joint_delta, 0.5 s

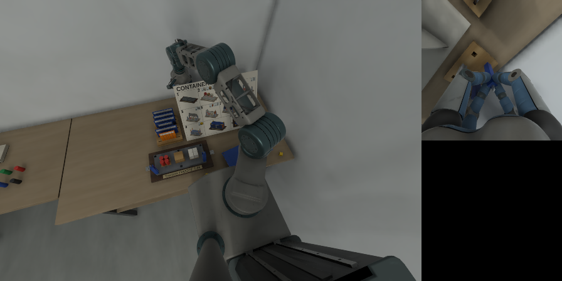R joints 32 -54 55 63 7 50 18, 727 96 107, 21 0 -98, 98 -3 21, 13, tips 0 -16 158, 16 0 158, 0 16 158, -16 0 158. Torso joints 582. Base. Head -17 62. Camera 2 144 785, 45 -14 -88, -29 -96 0

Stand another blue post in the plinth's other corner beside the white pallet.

R497502478501504520496487t500522487i471500479m500468479r531500480 B500500500
